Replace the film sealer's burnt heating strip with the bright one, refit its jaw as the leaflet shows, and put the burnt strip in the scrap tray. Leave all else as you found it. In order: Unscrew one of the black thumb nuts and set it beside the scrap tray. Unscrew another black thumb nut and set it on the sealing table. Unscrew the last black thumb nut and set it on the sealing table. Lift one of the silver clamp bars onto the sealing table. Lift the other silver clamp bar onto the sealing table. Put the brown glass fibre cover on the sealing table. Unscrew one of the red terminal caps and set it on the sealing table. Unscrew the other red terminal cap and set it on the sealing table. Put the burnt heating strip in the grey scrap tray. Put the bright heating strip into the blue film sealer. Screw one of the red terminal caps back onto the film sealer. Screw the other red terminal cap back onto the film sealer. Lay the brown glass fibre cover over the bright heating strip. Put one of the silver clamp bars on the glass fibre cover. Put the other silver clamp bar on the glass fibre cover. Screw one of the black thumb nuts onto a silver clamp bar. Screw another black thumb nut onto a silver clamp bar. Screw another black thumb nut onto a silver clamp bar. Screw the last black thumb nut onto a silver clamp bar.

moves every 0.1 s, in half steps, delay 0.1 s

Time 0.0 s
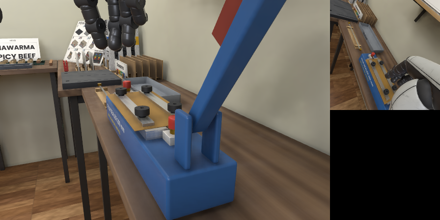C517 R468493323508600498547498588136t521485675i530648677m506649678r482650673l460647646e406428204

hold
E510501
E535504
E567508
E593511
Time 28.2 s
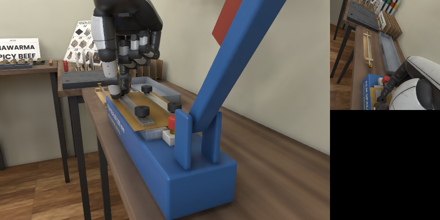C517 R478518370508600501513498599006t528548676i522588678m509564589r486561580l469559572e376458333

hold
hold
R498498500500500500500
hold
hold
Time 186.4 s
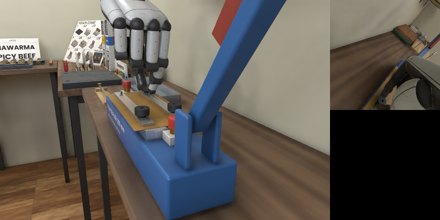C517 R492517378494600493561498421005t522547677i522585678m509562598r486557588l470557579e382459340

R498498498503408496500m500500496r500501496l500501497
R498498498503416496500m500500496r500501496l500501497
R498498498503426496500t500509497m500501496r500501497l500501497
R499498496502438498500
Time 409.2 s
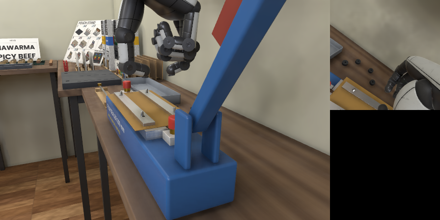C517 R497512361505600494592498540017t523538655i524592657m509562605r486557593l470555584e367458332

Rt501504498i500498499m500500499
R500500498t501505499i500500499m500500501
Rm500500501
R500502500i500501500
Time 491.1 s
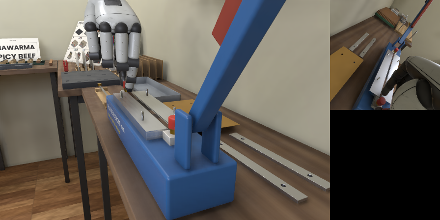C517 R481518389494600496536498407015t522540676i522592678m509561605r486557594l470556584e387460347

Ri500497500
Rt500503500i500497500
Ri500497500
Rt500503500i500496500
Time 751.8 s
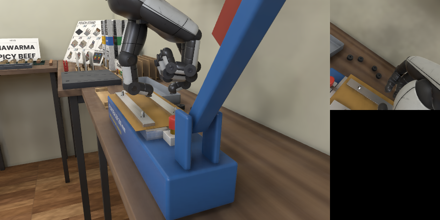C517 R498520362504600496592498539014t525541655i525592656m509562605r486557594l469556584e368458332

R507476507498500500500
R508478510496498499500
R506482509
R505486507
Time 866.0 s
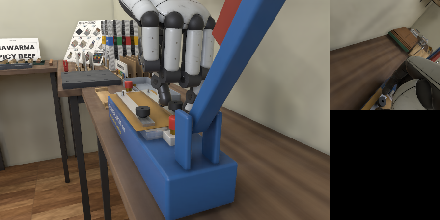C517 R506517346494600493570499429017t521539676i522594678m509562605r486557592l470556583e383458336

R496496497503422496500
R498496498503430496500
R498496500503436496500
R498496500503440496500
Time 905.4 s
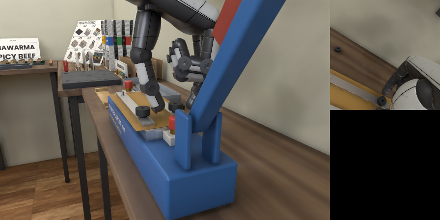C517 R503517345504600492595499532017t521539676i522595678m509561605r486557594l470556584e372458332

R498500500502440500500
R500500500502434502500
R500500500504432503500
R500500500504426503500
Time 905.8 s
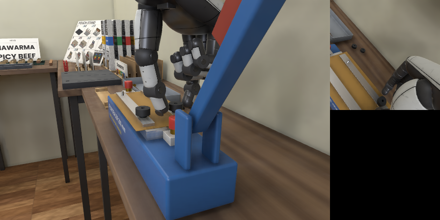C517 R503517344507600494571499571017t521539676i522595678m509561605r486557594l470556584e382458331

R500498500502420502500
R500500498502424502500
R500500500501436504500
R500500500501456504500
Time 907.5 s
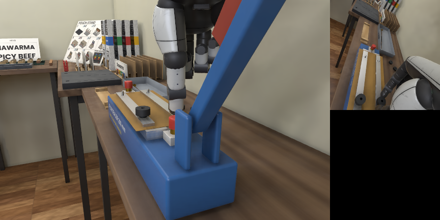C517 R504517343507600502502498600008t521545677i522586678m509562605r486557594l470556584e408466327

Rt501510497m500500495r500500496l501501496
R496498499500510500500m500500495r500500496l501501496
R496498499500528500500r500500496
R496498499500550498500m500500496r499501496l500501497
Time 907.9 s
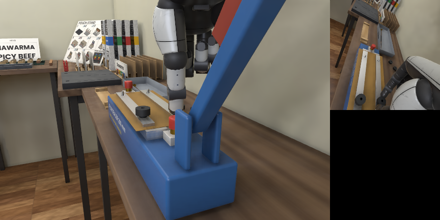C517 R504517343507600501505498600006t521546676i522585678m509562599r486557588l470557579e407465327

R496498499498572498500t503510498m500500496r499501496l500500497
R496498497498582498500m500500496r500501496l500501497
R496498499500580498500m500500496r500501496l500501497
R496498499499574496500m500500496l500501497
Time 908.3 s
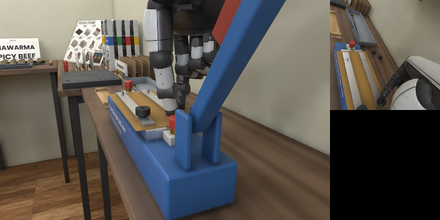C517 R503517344506600498550499587006t520547676i522585678m510562594r486558583l470558575e392460329

R496498501499568496500m500501497r499502498l500501498
R496498501499564496500
R498498500499560496500
R498498500498556498500t504508498m499501499r500502499
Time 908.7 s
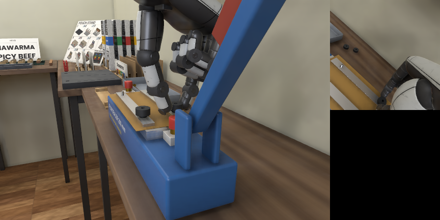C517 R503517345504600496584499555006t520547676i522586678m510563590r486559580l469559573e377458332

R498498500496556499500
R498498500496554499500
R496498499498554498500
R496498501498556498500
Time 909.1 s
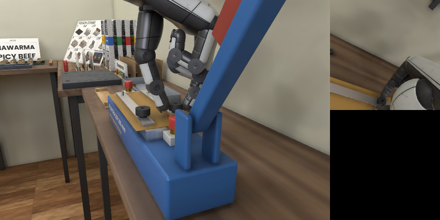C517 R504517345501600493599499510006t521547676i522586678m509564589r486561579l469559572e370458332

R498500502498560500500
R498500500498562502500
R498498500498564502500
R500500500498578502500t501507498i502489497
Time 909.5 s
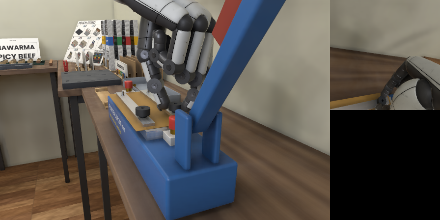C517 R505517346499600494594499466006t522548676i522586678m509564589r486561579l469559572e371458332

R500500500498588502500
R500500502496576501500
R500500502498556502500
R500500502497532504500
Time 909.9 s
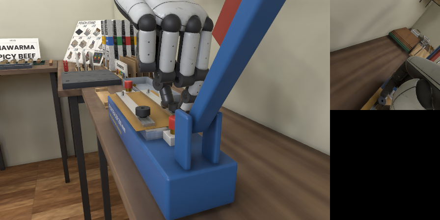C517 R506517346496600495560498420006t521547676i523585678m509564589r486561579l469559572e382458336

hold
hold
hold
Rt501504499i500495499
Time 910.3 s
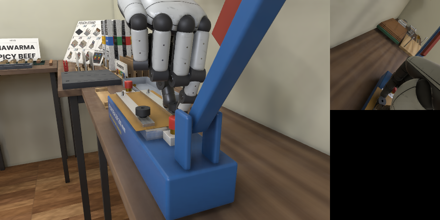C517 R506517346495600494548498413006t521547676i523585678m509564589r486561579l469559572e387459338

Rt499500500i500499500
Rt500499500i500501500
Rt500498500i500501500
Rt501498500i500502500
Rt501497500i500503500
Rt501494500i499508499m500497504r500498505l501498504
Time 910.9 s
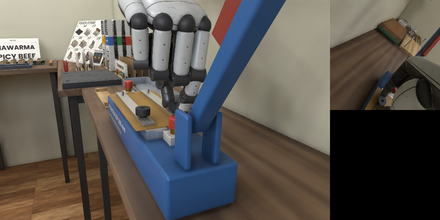C517 R506517346494600494549498413010t520545676i523587678m509564589r486561579l469559572e387459338

Ri498509499m500499505l500498504
Rt500497500i498508500m500499510r500497509l501497508
Ri499503500r500499506l500499505
Rt500501500m500500510r500499508l501499507
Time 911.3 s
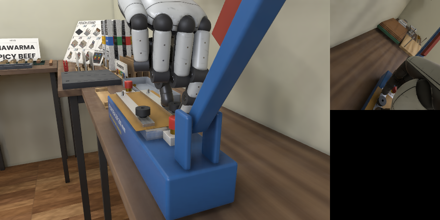C517 R506517346494600494549498413018t521540676i521596678m509562595r486558586l469557578e387459338

Rt501508498i501491498m500500504r500500503l501500503
R498498500500490500500t502517496i503483496m500500499r500500498l501500498
R500498498500470500500t502525492i504475493m500500495r500500496
R498496498500444498500i503483495m500500495r500500496l501501496
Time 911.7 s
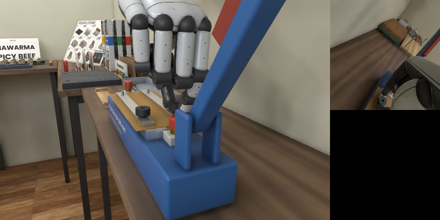C517 R506518346494600494551498414006t522548674i523588676m509562602r486558591l470556582e387459338

R498496498502418498500t501513497i501491498m500500496r500501496l501501497
R498496498502412498500t501505499i500498500m500500496r500501496l501501497
R498496498503424496500t500498501i498505501m500500496r500501496l500501497
R498496498503434496500t500497501i499506501m500500496r499501496l500501497
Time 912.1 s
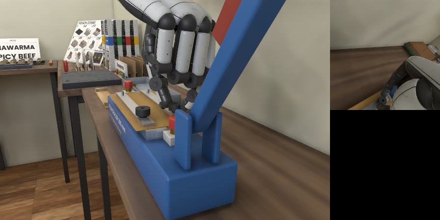C517 R505517346496600492588500452004t522549675i523587676m509562596r486558585l471557577e374458333

R498498498503438496500t499496501i499506501m500501498l499501498
R498498498502442498500t499492501i499503501m500500510r500499508l501498507
R498498498502444498500t499493501r500498509l501498508
R500496498503446496500m499501507r500499507l500499504
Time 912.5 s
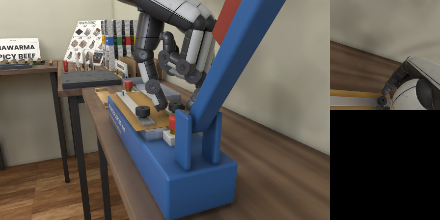C517 R504517346500600492600500497013t522543676i522594677m509562595r486558584l470557576e370458332

R500496498503444496500m499500503r500500503l500500503
R498498500502444498500m500500503r500500503
R500500500502444500500m500500503
R500498498502442500500l500499501
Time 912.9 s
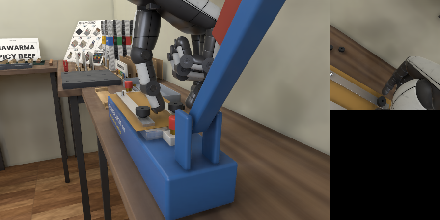C517 R503517345504600493593499538018t521539677i521594678m509561604r486557593l470556583e373458332

R498498498502436500500
R498498498502432500500
R500498500502426502500
R500498500502420502500
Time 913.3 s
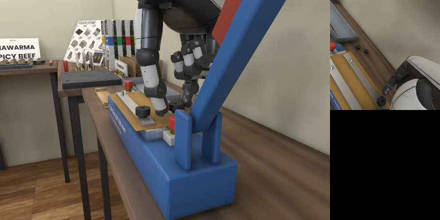C517 R503517344507600495570498571018t521539677i521594678m509562605r486557594l470555584e384459331

R500500498501422504500
R500500498501434504500
R500500500503448505500
R498500502501470504500
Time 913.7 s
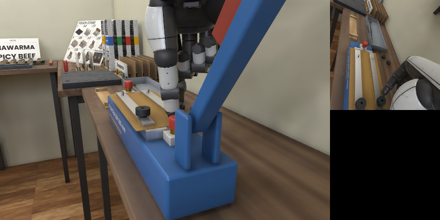C517 R503517342509600500515499599018t521539677i521594678m509562605r486557594l470555584e402463327

R498500502501488504500
hold
hold
Rt500503500i500498500
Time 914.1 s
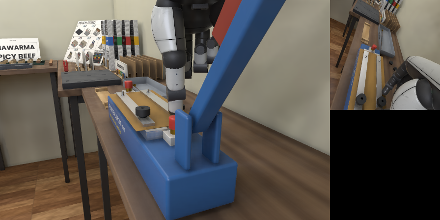C517 R504517342508600502501498600018t521539677i521594678m509562605r486557594l470555584e408466327

Rt500506500i500496500
hold
Rt500505500i500496500
Rt500505500i500496500
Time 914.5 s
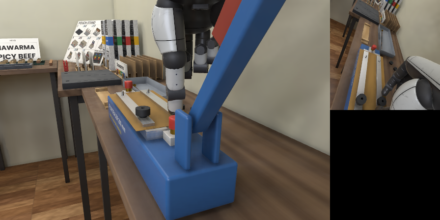C517 R503517342507600502501498600011t521544677i522591678m509562605r486557594l470555584e408466326

Rt500505500i500496500
Rt500499500i500495500
Ri500495500
Rt500505498i500498499
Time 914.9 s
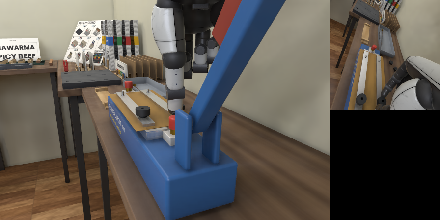C517 R503517342507600502501498600008t521545677i522587678m509562605r486557594l470555584e408466326

Rt501511497i501496498m500500497r500500497l500501498
R500498498500504500500t501509498m500499495r500500496l501501496
R500498500500522500500t500507499i500497499m500500495r500500496
R498498502498542498500t500505499m500500495r500500496l501501496
R498498502498562498500t500506499i500496499m500500496r500500496
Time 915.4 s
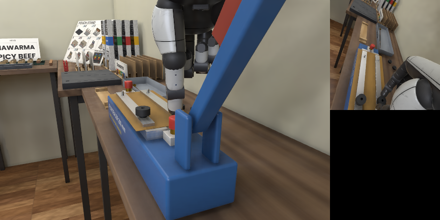C517 R504517342507600501508498600006t522547677i522587678m509562601r486557590l470556581e406465327

R498500500500578498500t501508498i501495499m500500496r500501496l500501497
R498500500500582498500t501509498i501494499m500500496r500501496l500501497
R498498500499576496500t501510497i501493498m500500496r500501496l500501497
R498498500499570496500t501510497i501491497m500500496r500501496l500501497
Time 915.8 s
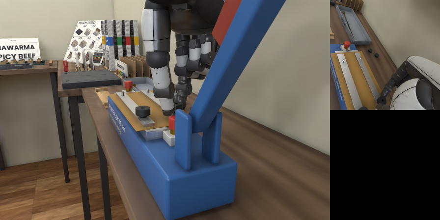C517 R503517344505600497558499582006t522548677i522587678m509562596r486558585l470558577e389459330

R498498500499566496500t501511497m500501496l500501497
R498498500499562496500m500501497r499502498
R498498502499558496500m500501498r499502498l500501499
R498498502496556497500
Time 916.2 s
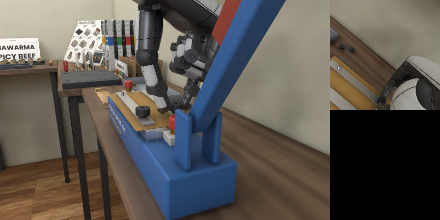C517 R503517345504600495590499544005t522548677i522587678m509563591r486559581l469559573e375458332

R498500500496556499500
R500500500498556500500
R500498500498554500500
R500498500498556500500
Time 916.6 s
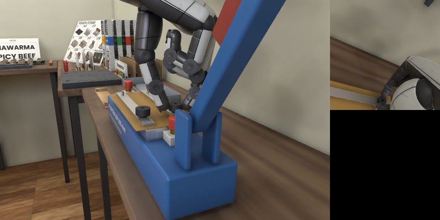C517 R504517345501600494600499503005t522548676i522587678m509564590r485560580l469560572e369458332

R500498500496560499500
R500498500496562499500
R500498500498572502500
R500500498498584502500
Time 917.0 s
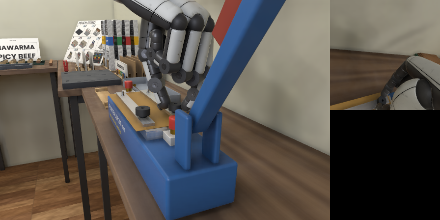C517 R505517346499600494591498459005t522548677i522587678m509564590r485560580l469560572e371458332

R500498500498584502500
R500498500497568504500
R500498500497540504500
R500498500497518504500
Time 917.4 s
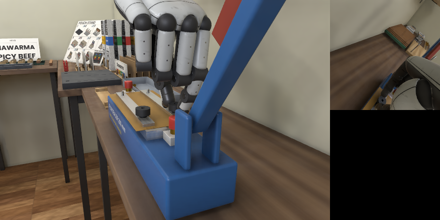C517 R506517346496600496555498417005t522548677i522587678m509564590r485560580l469560572e384459336

hold
hold
hold
R498498498
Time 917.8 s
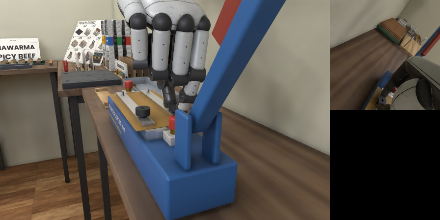C517 R506517346494600495548498412005t522548677i522587678m509564590r485560580l469560572e387459338

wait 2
Rt500507498i501493498r500501499
Rt500502500i500498500r500500499
Rt500499500i500501500r500499500
R498498498t500499500i500501500r500499500
Rt500499500i500502500
Rt500498500i500503500r500501500
Rt500493500i500506500m500500503r500499502l500499502
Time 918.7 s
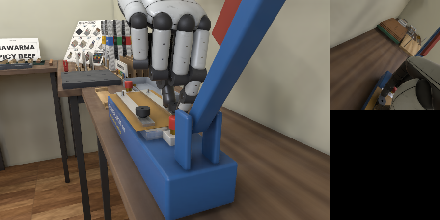C517 R506517346494600495548498412009t522546677i522588678m509564590r486559580l469560572e387459338

Rt500493499i499504500r500499505l501497504
Rm500498509l501497508
Rm500499505r500499509l500499505
Rm500497507l500499503
